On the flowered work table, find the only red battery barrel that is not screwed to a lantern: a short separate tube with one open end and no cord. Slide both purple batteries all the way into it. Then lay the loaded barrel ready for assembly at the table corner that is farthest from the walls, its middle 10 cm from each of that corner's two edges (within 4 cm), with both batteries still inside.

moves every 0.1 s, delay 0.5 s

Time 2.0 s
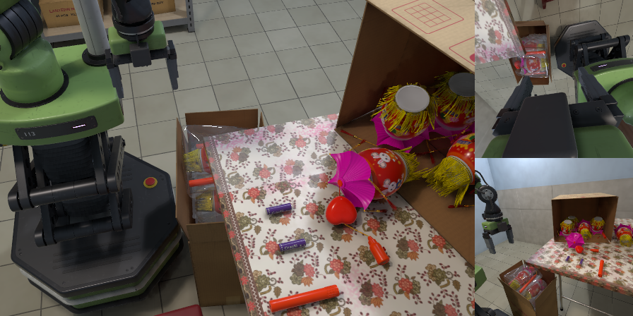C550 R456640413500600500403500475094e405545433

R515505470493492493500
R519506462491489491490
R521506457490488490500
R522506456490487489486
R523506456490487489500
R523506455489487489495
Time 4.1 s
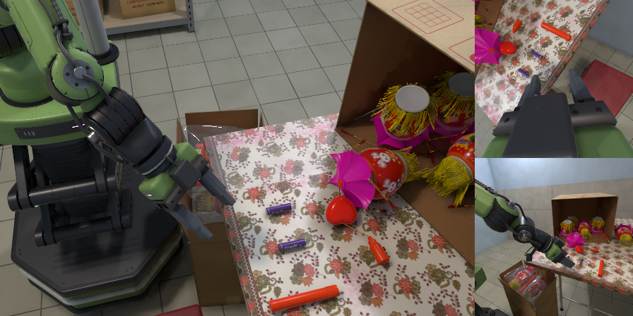C550 R495652340567570474453512413054e423573392

R524512482494493493500
R519513492496496495500
R514511499498499497503
R507506501
hold
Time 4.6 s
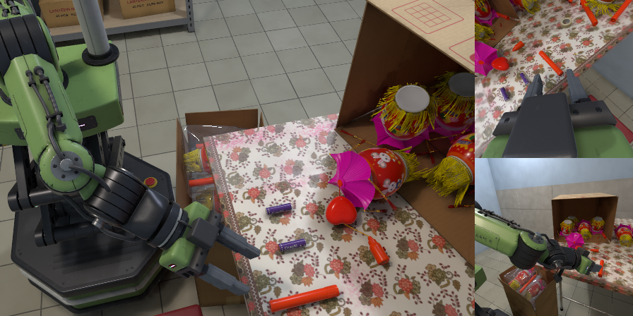C550 R508656320583552480475503403050e422602374

hold
R499498502500500500503
R499498502500500500495
hold
hold
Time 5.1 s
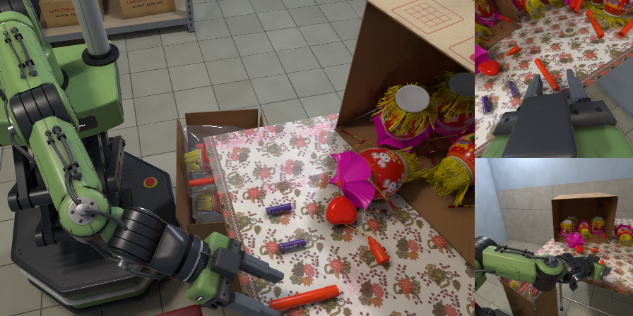C550 R515662316586547482480500402050e424619372

hold
hold
R498497502
hold
hold
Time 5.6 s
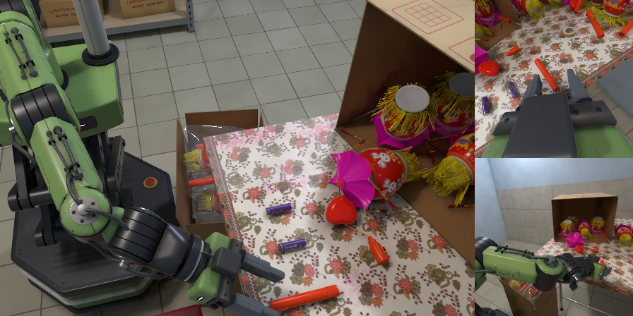C550 R515662316586547482480500402048e424619372

hold
R501502502
R503508503
R505513504
R505516504
R504516504
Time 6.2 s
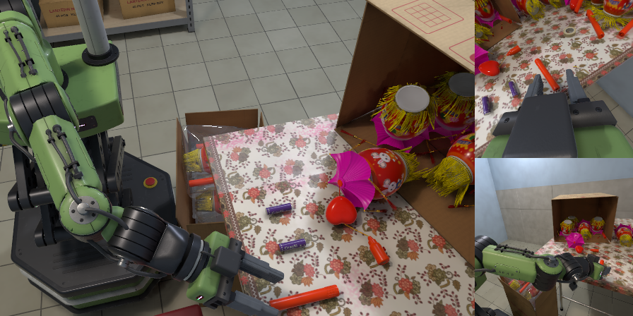C550 R515661316586547482480500402048e424618372

R503514503
R501510502
R500506501
R499501501
hold
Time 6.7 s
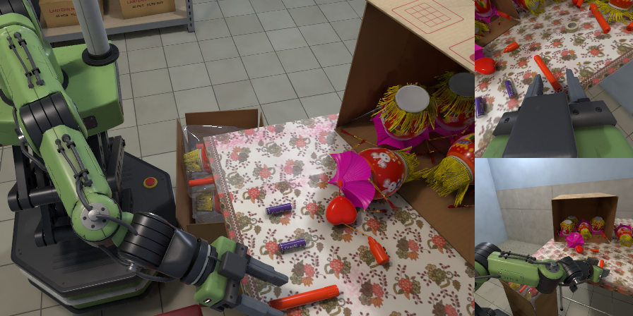C550 R518668318586547482480500402048e426626373

hold
R499498502500500500461
hold
hold
R498498501
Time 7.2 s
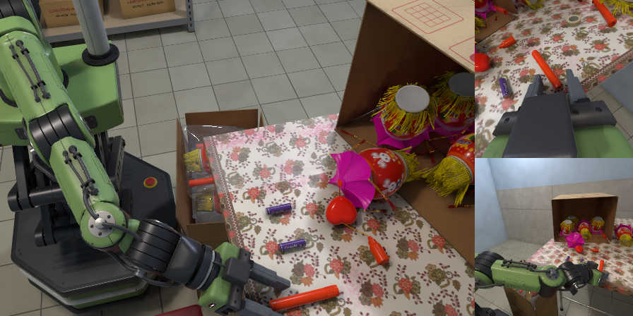C550 R519672318586547482480500402048e426632374

hold
hold
hold
hold
hold
hold
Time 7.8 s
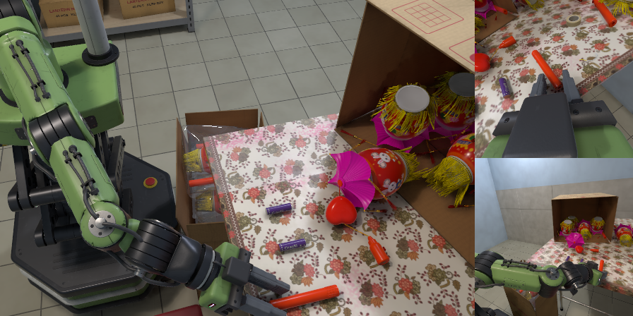C550 R519672318586547482480500402021e426632374

R499492503
R499485506
R497479514500498500500
R494479523500496500500
R490484535500493500500
R488492546500491500500e500454509
R488497553500490500500
R488499555500489500500
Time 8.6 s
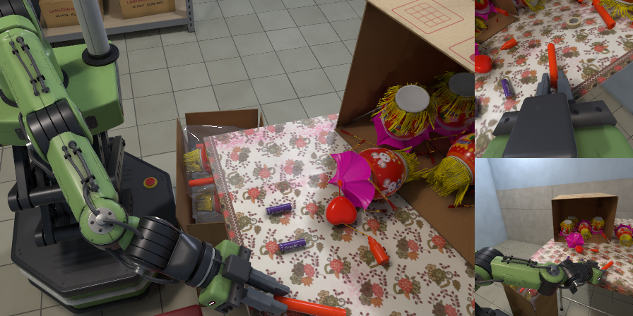C550 R519669319586547482480500402019e427621374

R489500556500488500500
R489500556501487501500
R488499557501487501500
R487499557500488500500
R488500556500488500500
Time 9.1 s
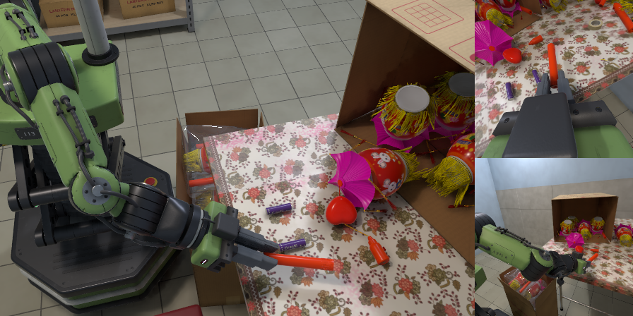C550 R514663340588546493492500400018e428598379

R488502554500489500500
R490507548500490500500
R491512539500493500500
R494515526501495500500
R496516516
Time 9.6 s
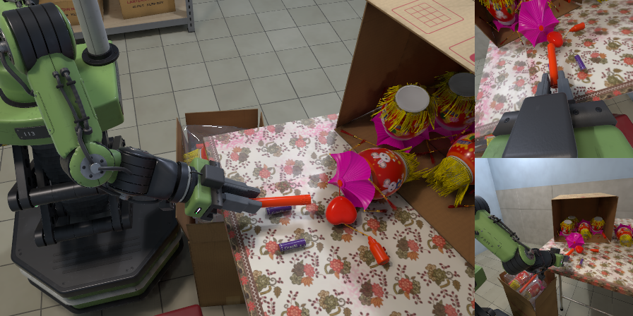C550 R508663368588546510512500401018e429588384

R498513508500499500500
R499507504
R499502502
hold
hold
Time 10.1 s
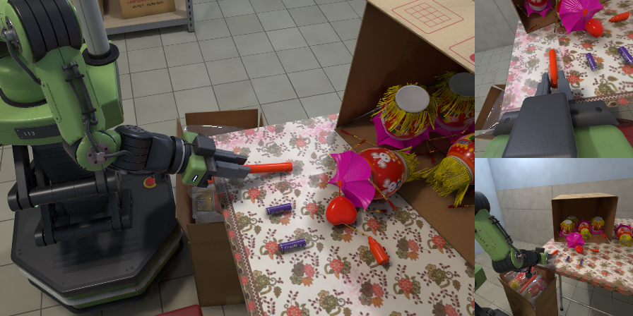C550 R504669387586547521524500403018e431590385

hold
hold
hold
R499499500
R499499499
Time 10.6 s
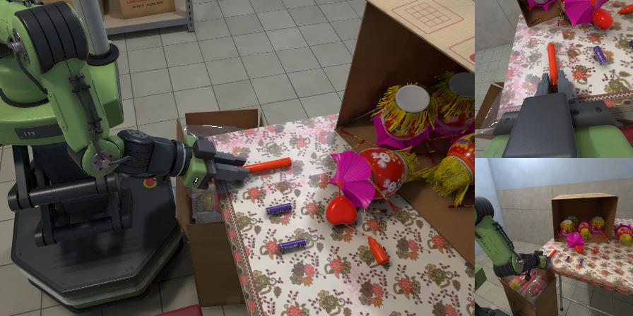C550 R504672388586547522524500403018e432591385

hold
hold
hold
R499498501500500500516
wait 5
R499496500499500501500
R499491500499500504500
